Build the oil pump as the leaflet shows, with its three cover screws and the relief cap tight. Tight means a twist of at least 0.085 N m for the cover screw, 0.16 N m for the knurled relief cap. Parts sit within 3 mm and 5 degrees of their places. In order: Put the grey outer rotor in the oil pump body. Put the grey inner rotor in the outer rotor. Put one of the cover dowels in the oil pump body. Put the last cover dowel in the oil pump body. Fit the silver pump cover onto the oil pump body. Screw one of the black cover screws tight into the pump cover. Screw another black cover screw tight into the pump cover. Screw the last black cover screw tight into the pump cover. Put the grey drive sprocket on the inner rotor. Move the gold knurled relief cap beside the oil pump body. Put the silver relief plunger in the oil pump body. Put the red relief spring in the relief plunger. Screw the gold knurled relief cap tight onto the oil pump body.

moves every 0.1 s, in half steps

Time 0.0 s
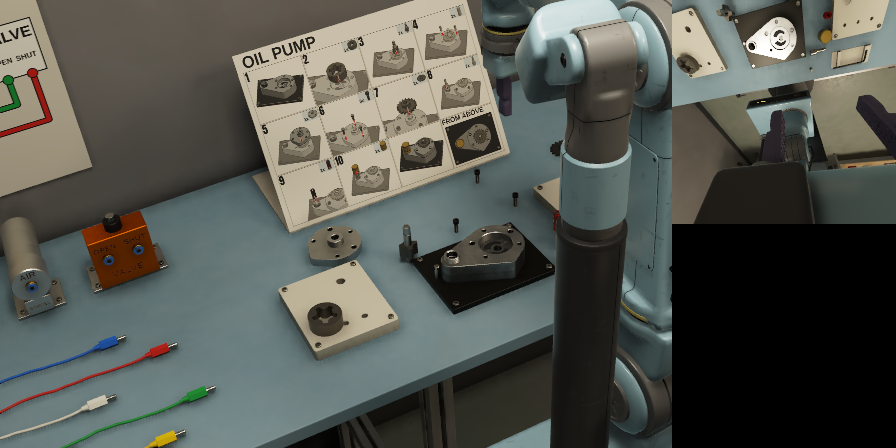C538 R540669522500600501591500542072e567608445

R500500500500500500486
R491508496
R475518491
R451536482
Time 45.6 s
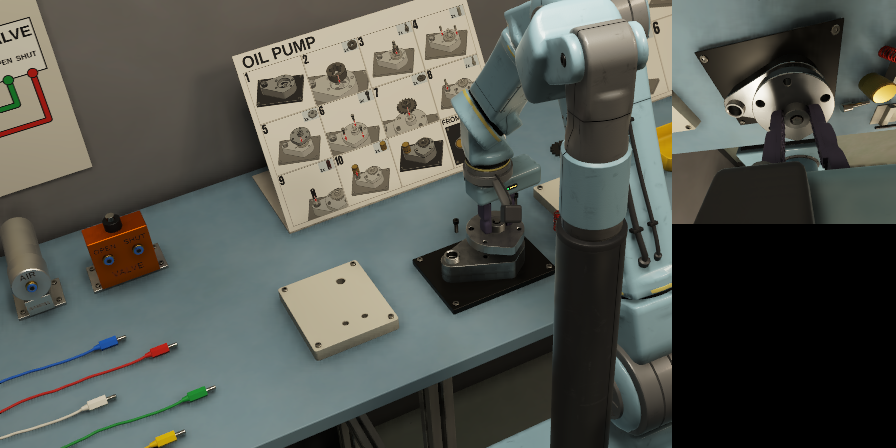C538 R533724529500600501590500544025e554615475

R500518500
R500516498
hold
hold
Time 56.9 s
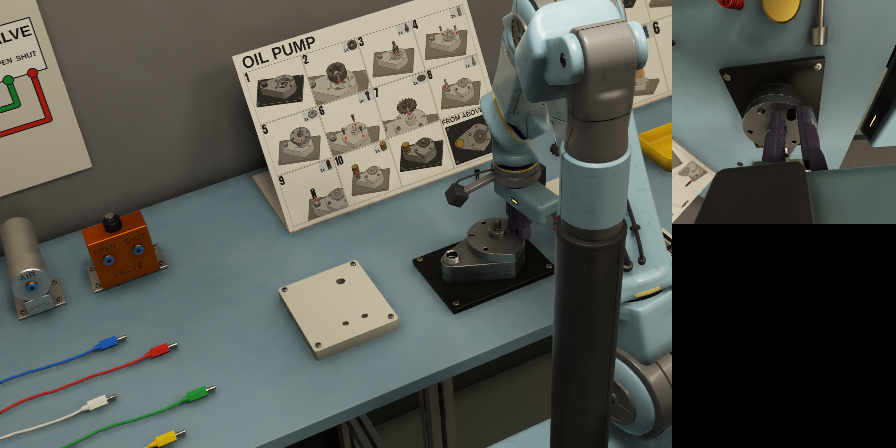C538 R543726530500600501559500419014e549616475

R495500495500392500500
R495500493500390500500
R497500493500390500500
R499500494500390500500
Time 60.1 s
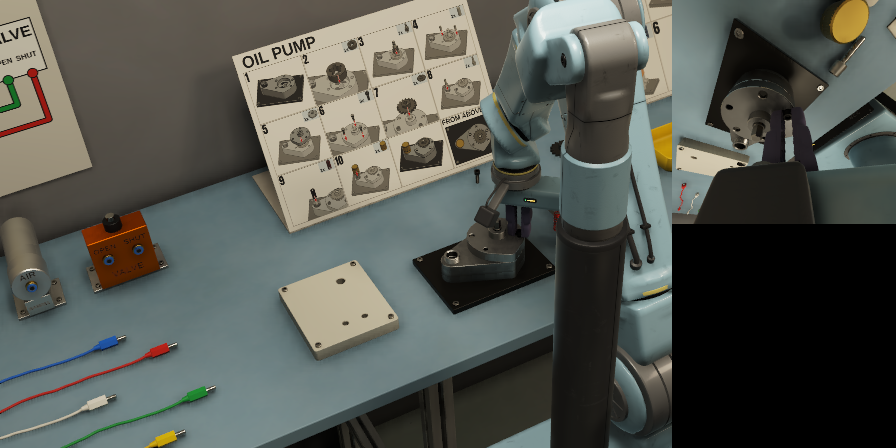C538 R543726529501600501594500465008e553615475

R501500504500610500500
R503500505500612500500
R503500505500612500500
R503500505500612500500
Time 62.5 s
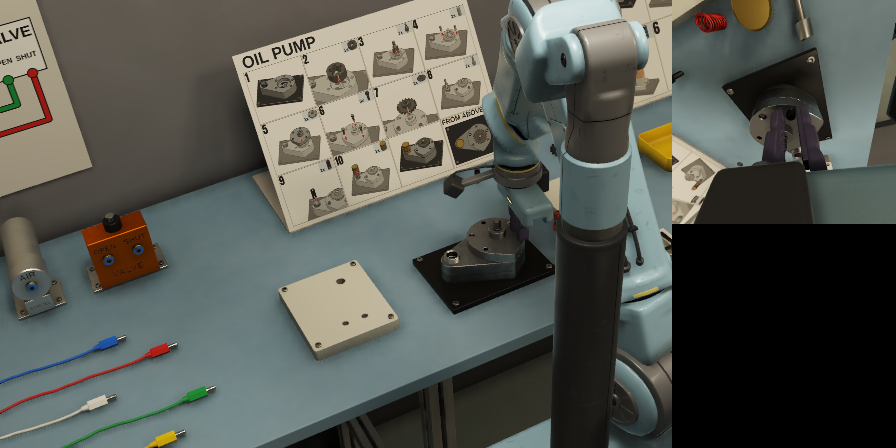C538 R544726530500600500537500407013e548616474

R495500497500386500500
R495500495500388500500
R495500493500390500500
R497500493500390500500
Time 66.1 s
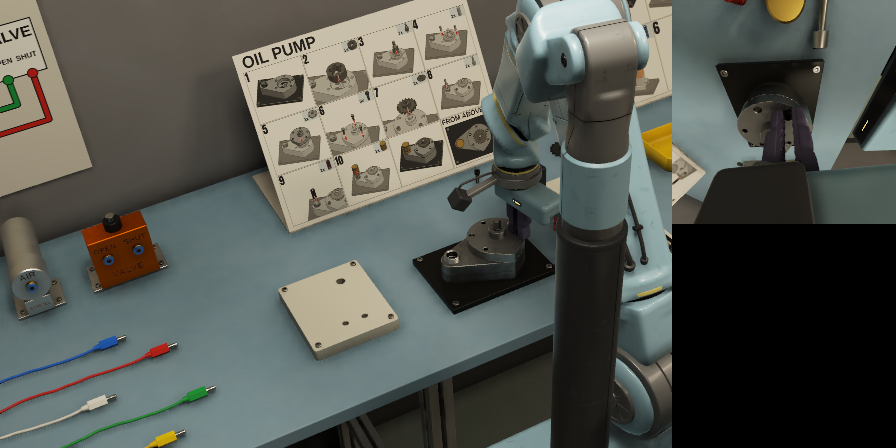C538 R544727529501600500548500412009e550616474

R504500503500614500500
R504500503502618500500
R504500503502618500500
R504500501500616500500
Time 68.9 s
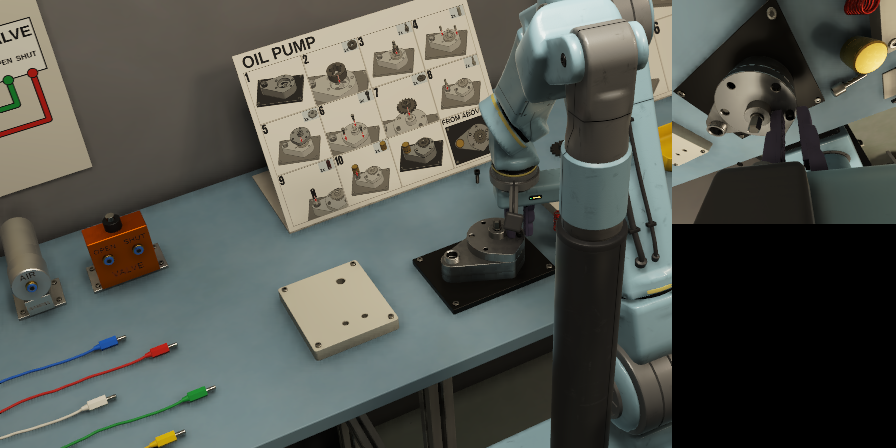C538 R542727528500600501598500518014e555615475

R501500494500394500500
R503500495500394500500
R505500495502394500500
R505500497502394500500
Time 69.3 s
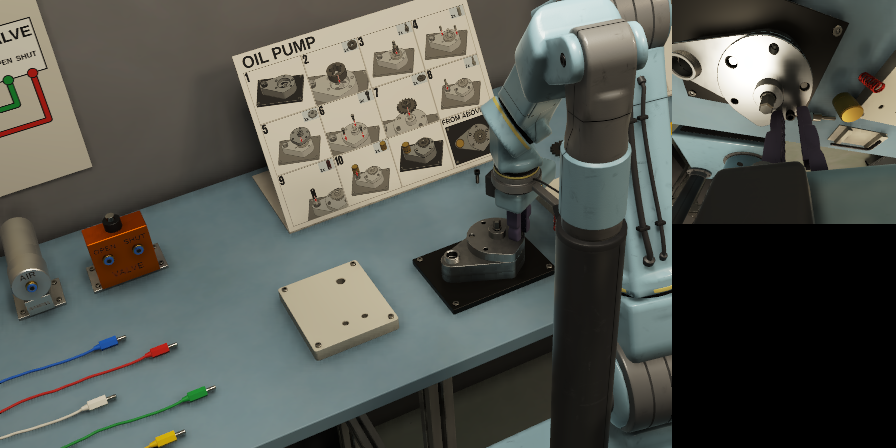C538 R543727527500600502555499584014e559615475

R505500497500396500500
R506500499500394500500
R506500499500396500500
R506500501500394500500
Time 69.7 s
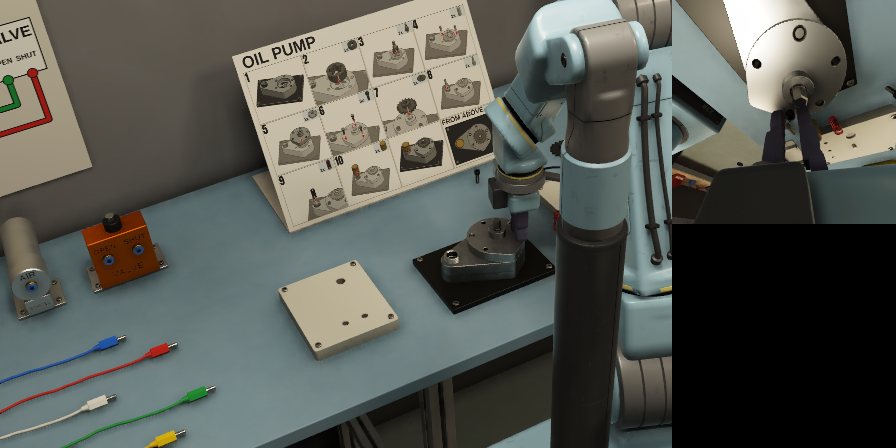C538 R544727527500600501477499597014e564614476

R505500503500396500500
R505500503500400500486
R502500502500440500500
R499500504500488500500
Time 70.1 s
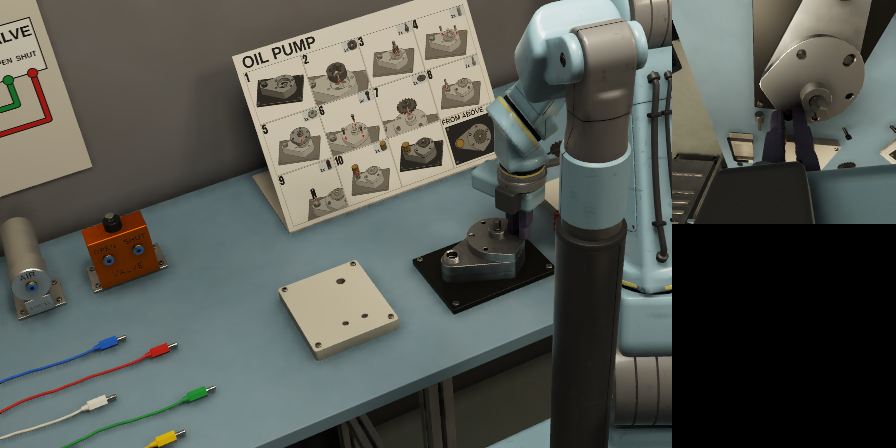C538 R545727528500600501428499570009e567615478

R498500500500542500500
R496500499500586500500
R496500499500604500500
R496500499500604500500
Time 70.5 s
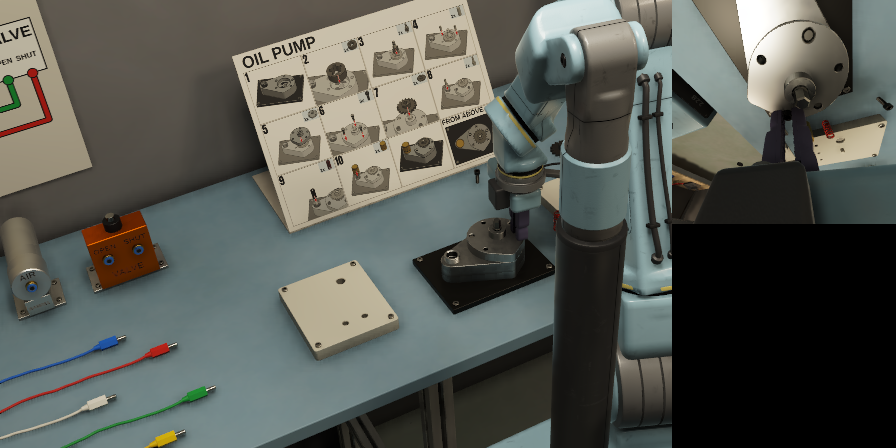C538 R544727527500600501484499599008e564615477

R496500499500604500500
R496500501500604500500
R496500501500606500500
R496500501500604500500
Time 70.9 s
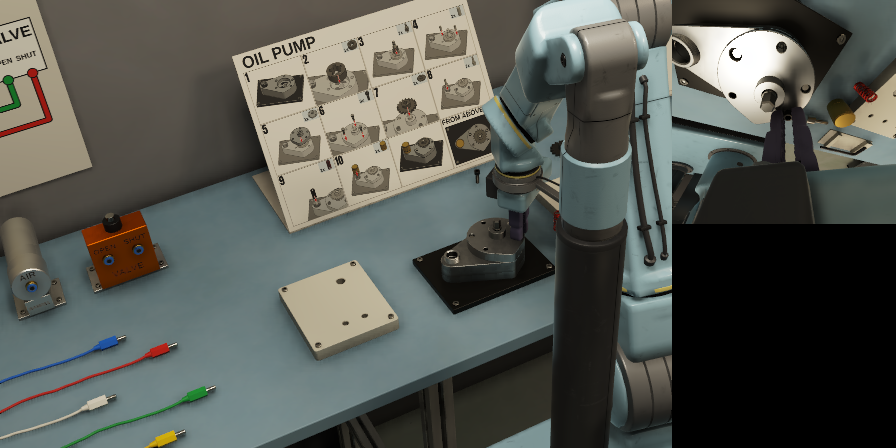C538 R543727528500600501560499580008e560615476

R497500504500606500500
R497500504500606500500
R497500504500606500500
R499500504500606500500
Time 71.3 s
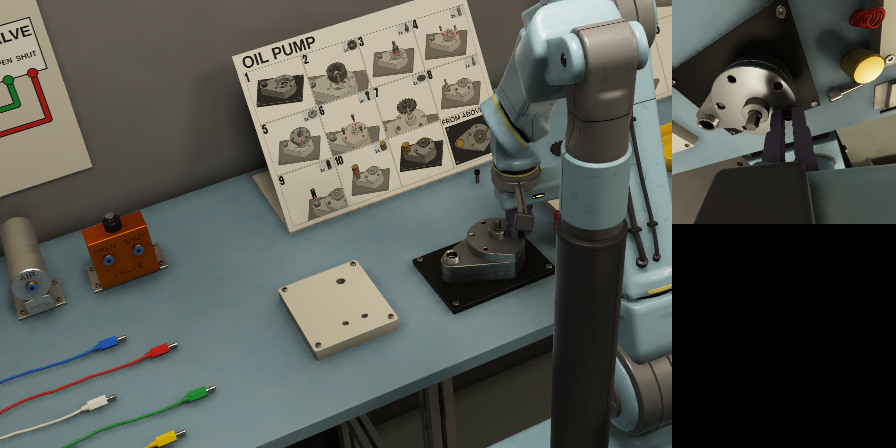C538 R543727528500600501599500510008e556615475

R499500504500608500500
R501500504500610500500
R501500504500612500500
R501500504500610500500
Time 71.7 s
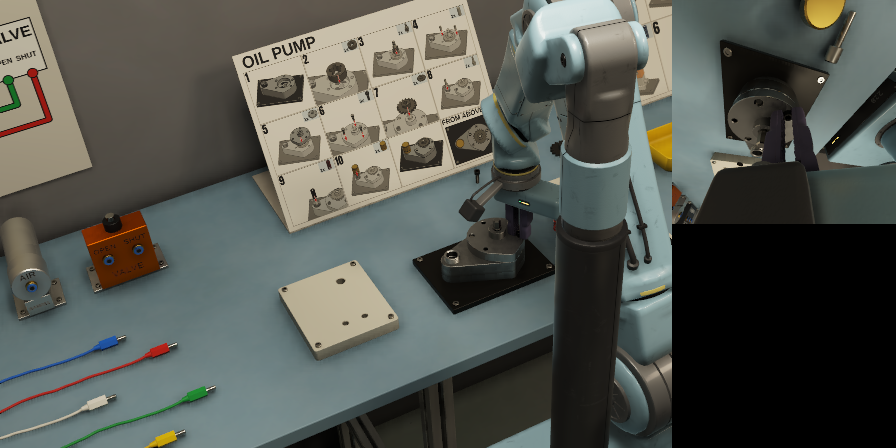C538 R543727529500600501573500432008e551615475

R501500504500608500500
R504500503500610500500
R504500503500614500500
R504500503500616500500
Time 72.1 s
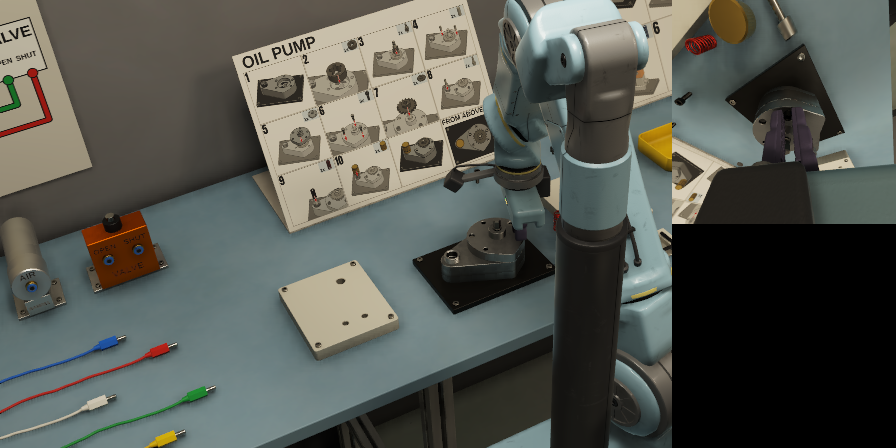C538 R544727529500600500496500400008e546616474

R504500503502616500500
R504500501502616500500
R502500500502616500500
R502500500502580500500
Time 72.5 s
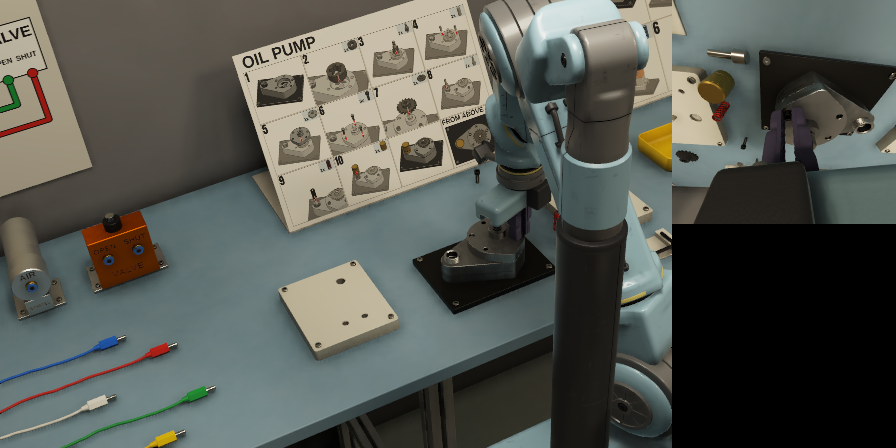C538 R545727529500600500422500438008e540617472

R500500502502532500500
hold
R499500504500500500500
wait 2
R499500504502498500510
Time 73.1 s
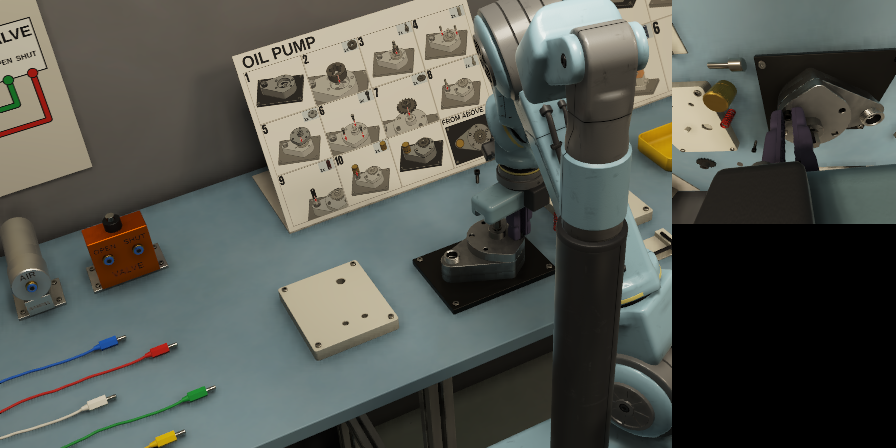C538 R545727529500600500417500444008e539618472

R499500504502498500505
hold
hold
R500500500500498500500
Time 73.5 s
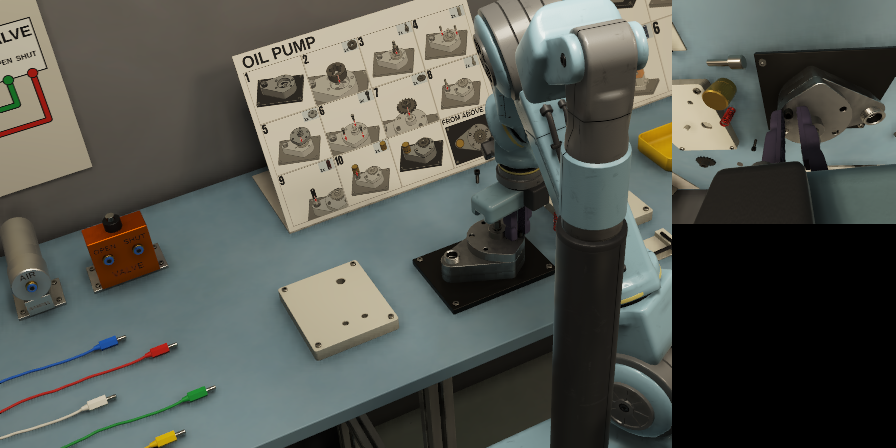C538 R545727529500600501418501443014e539618472

R500500502500464500500
R499500504500416500500
R499500504500390500500
R495500503498384500500
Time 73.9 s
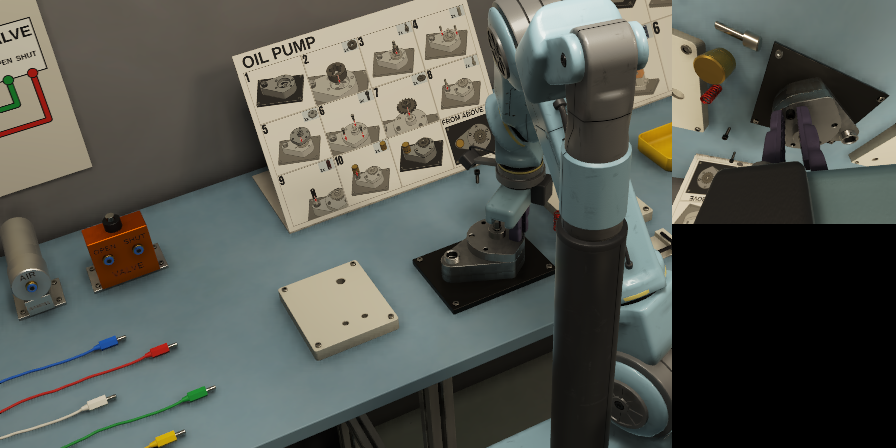C538 R545727530500600501458501409014e543617474

R494500501498386500500
R494500499500384500500
R495500497500386500500
R495500497500388500500
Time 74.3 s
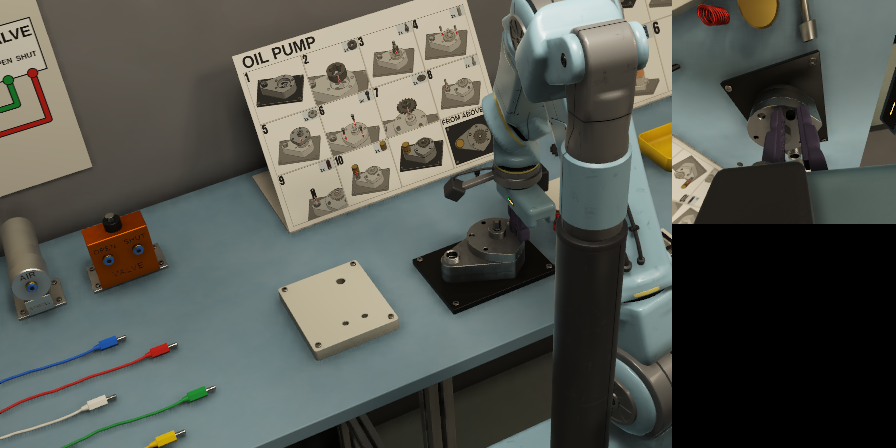C538 R543727530500600501543500410014e549616475

R495500497500388500500
R497500493500388500500
R497500493500388500500
R497500493500390500500
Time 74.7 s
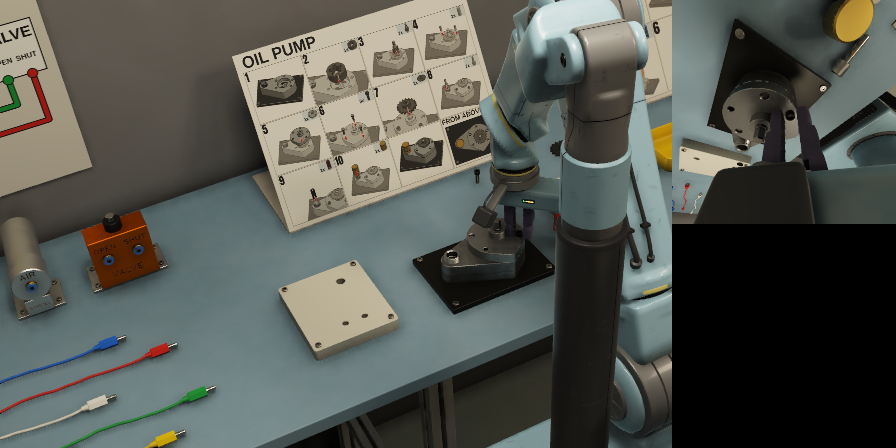C538 R543727529500600501596500474014e553615475

R499500494500390500500
R501500494500388500500
R503500495500388500500
R503500495502394500500
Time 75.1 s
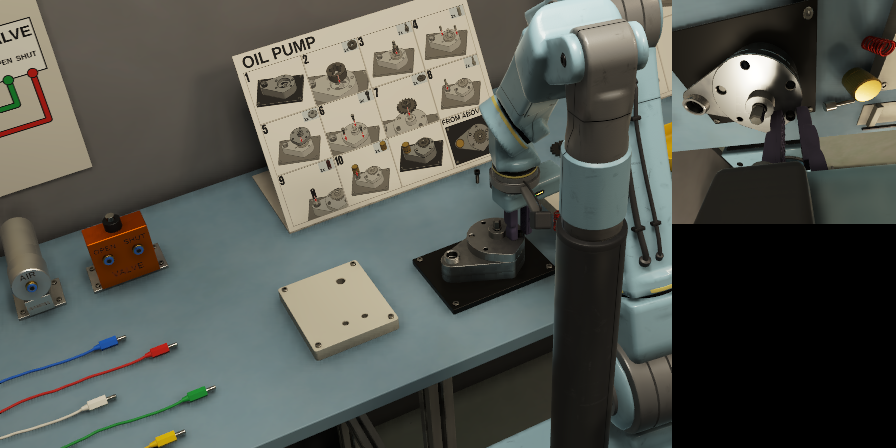C538 R543727528500600501584500555014e558615476

R505500495502394500500
R507500497500392500500
R506500499500396500500
R506500499500396500500
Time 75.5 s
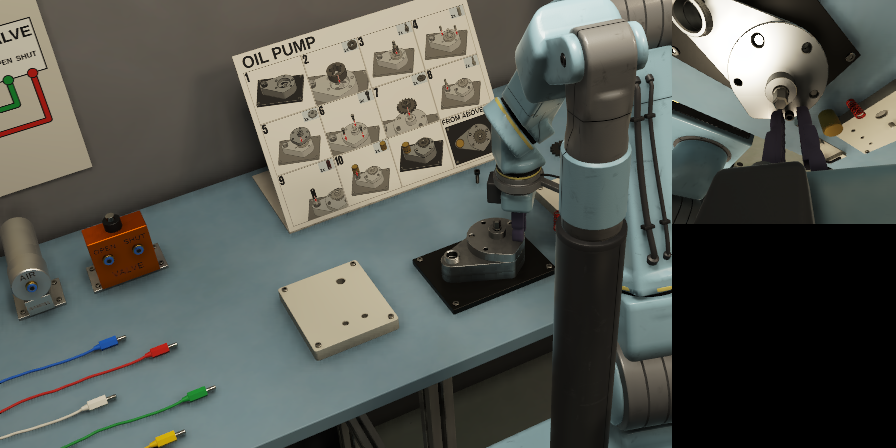C538 R544727527500600501527499596014e562615476

R506498499500394498500
R506500501500394500500
R505500503500394500500
R503500505500418500486
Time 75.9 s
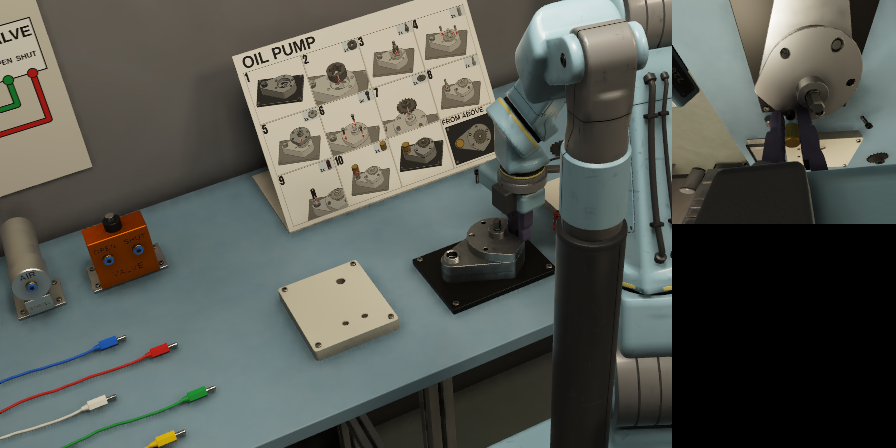C538 R545727527500600501440499580014e567615477

R497500504500464500500
R498500502500516500500
R496500497500568500500
R496500497500598502500
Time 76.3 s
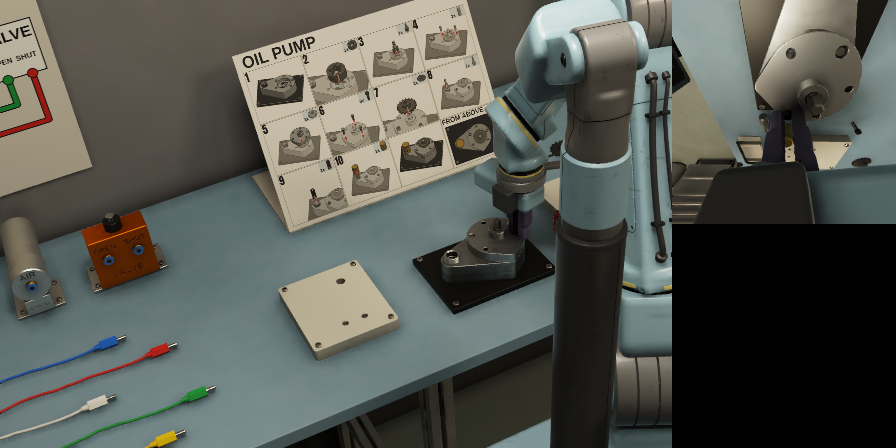C538 R545727528500600501446499584008e566615478

R496500497500606502500
R496500499500606500500
R496500499500604500500
R496500501500606500500
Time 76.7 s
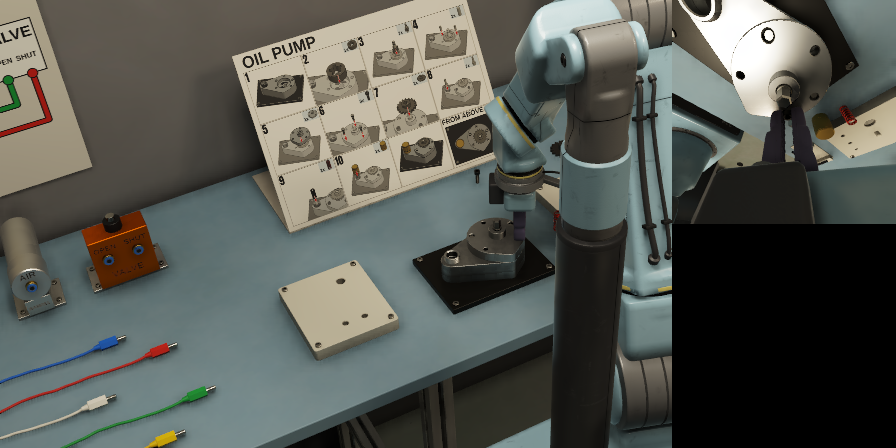C538 R544727527500600501523499597008e562615476

R496500501500606500500
R495500503498608500500
R495500503498608500500
R497500504500608500500
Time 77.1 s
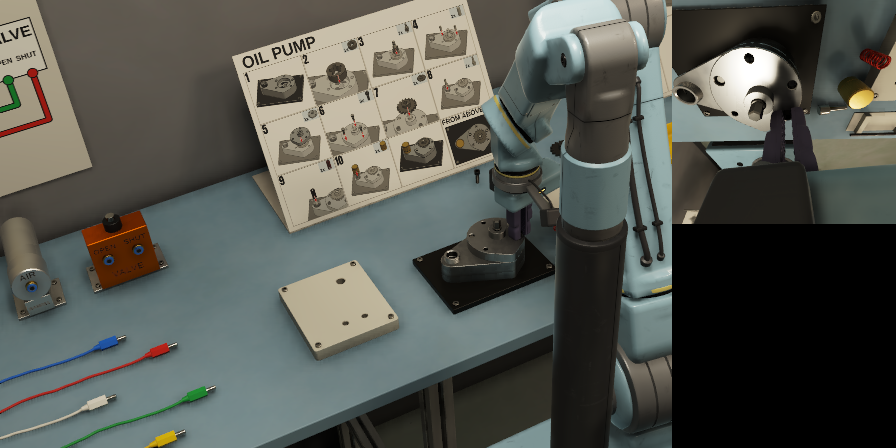C538 R543727528500600501587499549008e558615476

R497500505500610500500
R499500506500612500500
R499500506500610500500
R501500506500610500500
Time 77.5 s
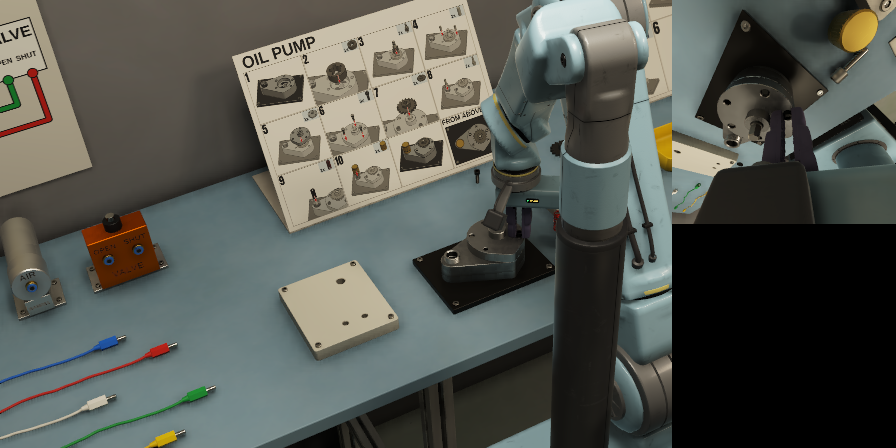C538 R543727529500600501594500467008e553615475

R501500506500610500500
R501500504500610500500
R503500505500612500500
R503502505500614500500
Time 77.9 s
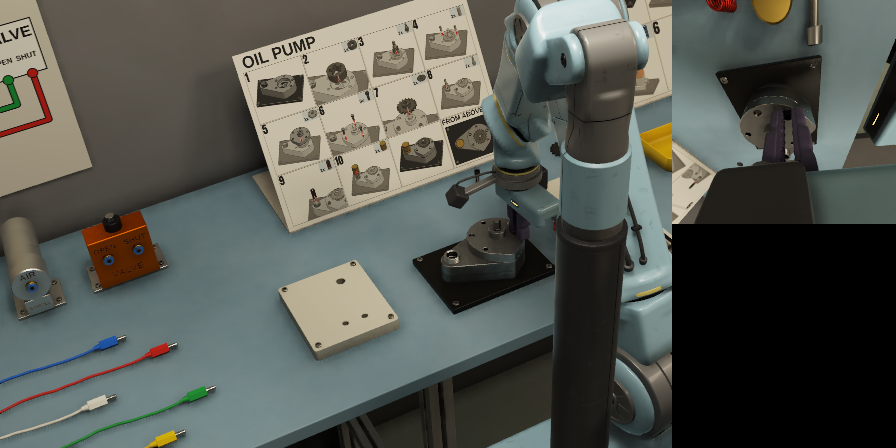C538 R544727529500600500538500407008e548616474

R504502503500616500500
R504502503500616500500
R504502501502616500500
R504502501502616500500
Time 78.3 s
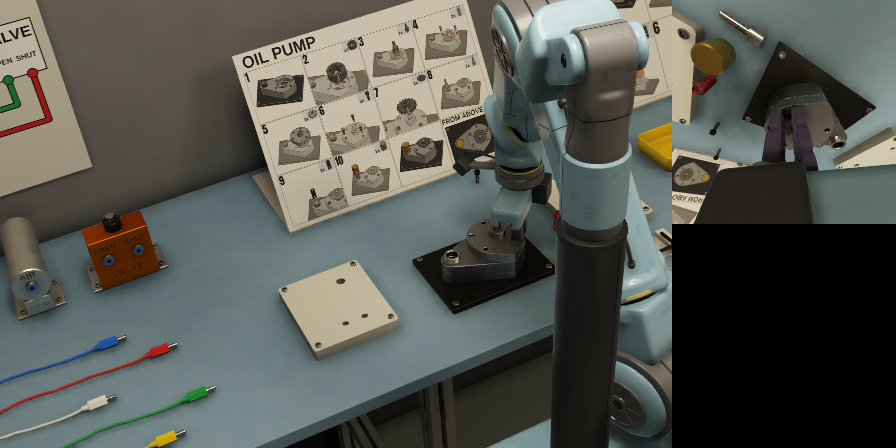C538 R545727529500600500452500412008e543617473

R504500501500598500500
R502500502500552500500
hold
hold
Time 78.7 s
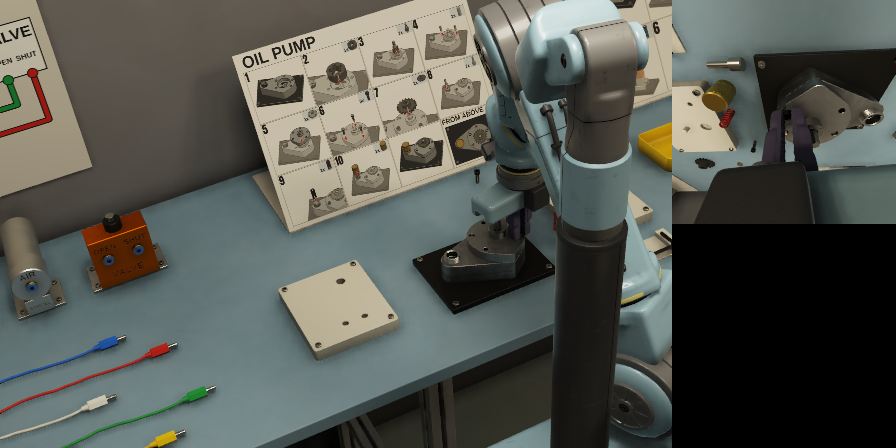C538 R545727529500600500418500443008e539618472

R500500502502500498510
R501500504502500500505
R502502502500498500500
hold
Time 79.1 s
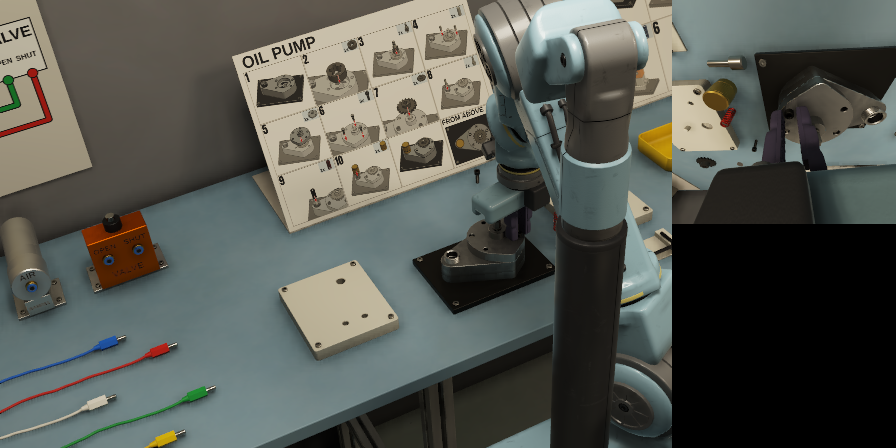C538 R545727529500600500418500443013e539618473

R498500500500496500500
R500500502500460500500
R499500504500412500500
R497500505500390500500
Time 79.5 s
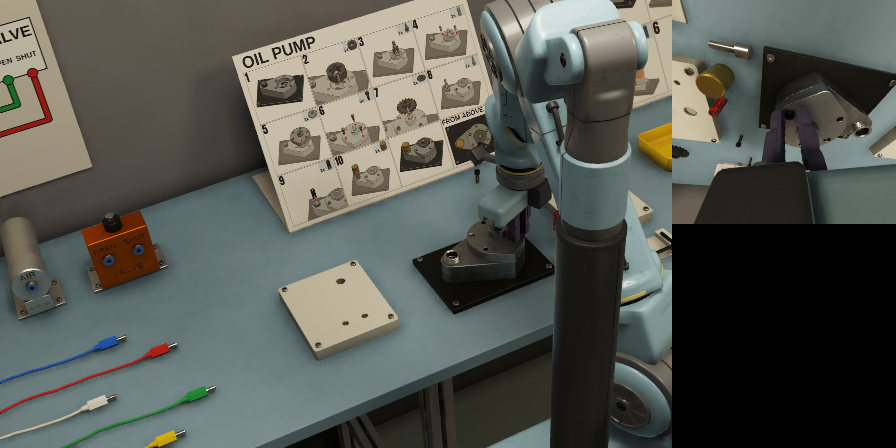C538 R545727530500600501441501419013e541617473

R495500503500384500500
R494500501500384500500
R494500499498386500500
R493500496498384500500
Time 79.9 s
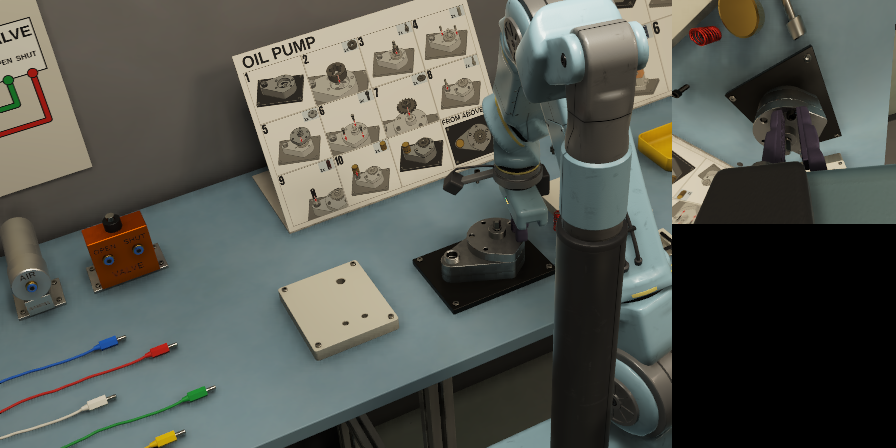C538 R544727530500600501515501401013e547616475

R495500497500384500500
R495498495500384500500
R497500493500388500500
R497500493500390500500
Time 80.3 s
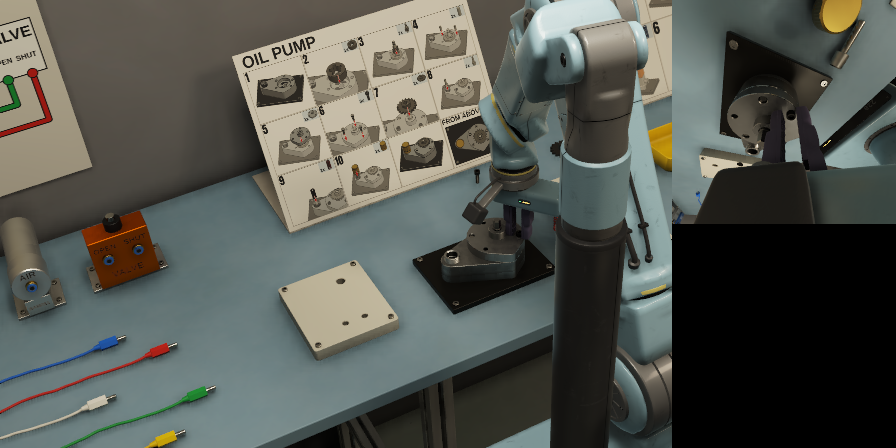C538 R543727529500600501591500459013e553615475

R499500494500392500500
R499500494500388500500
R501500494500388500500
R503500495500392500500
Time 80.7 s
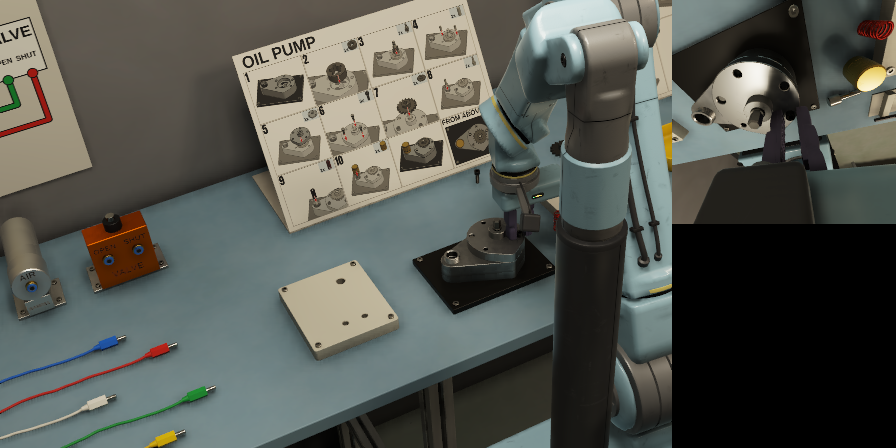C538 R542727528500600501595500531013e557615476

R505500495500394500500
R505500495500396500500
R505500497500394500500
R506500499500396500500
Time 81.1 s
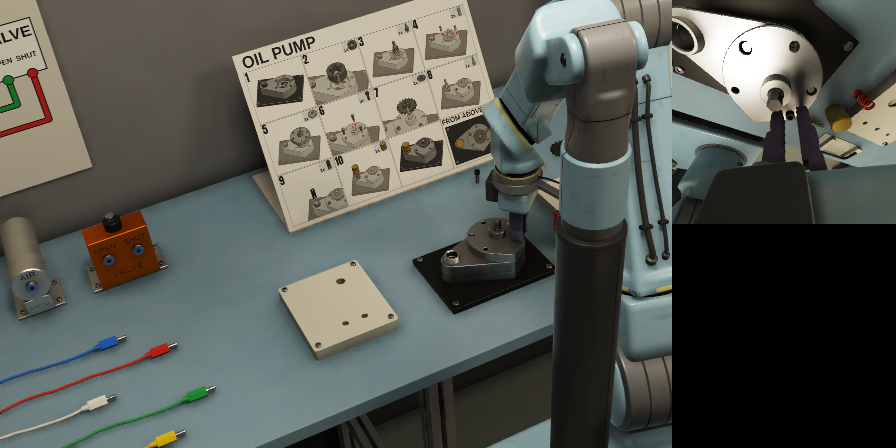C538 R544727527500600501532499595013e561615476

R506500499500396500500
R506500499502394500500
R506500501502396500500
R505498503500394500487
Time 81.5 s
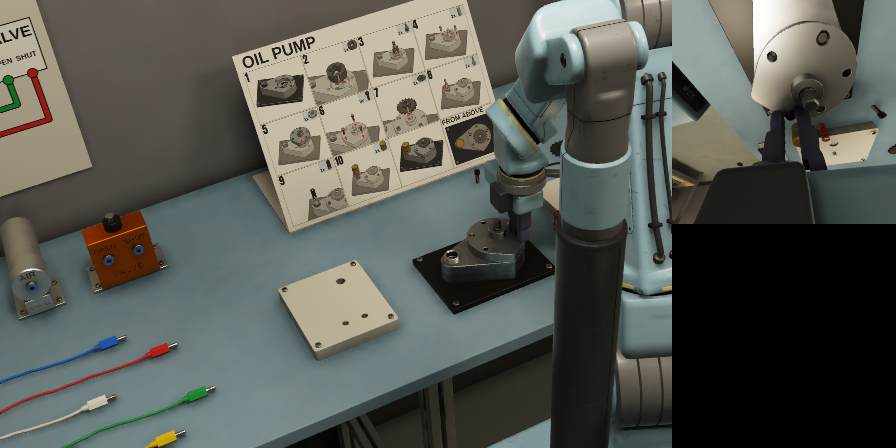C538 R545727527500600502454499589013e566615477

R501500504500426500500
R499500504500472500500
R498500500500526500500
R496500499500576500500
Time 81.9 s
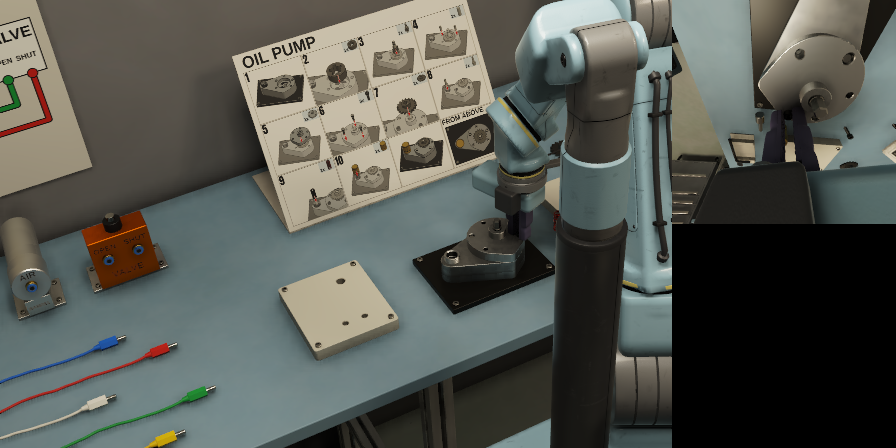C538 R545727528500600502434499576009e567615478

R496500497500600500500
R496500499500606502500
R496500499500608502500
R496500501500606500500
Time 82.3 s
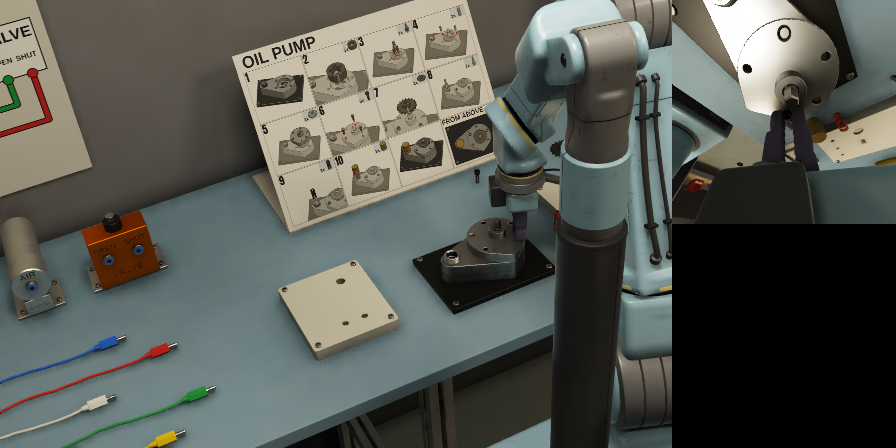C538 R544727527500600502508498600009e563615477

R496500501498604500500
R496500501498606500500
R495500503500608500500
R497502504500608500500
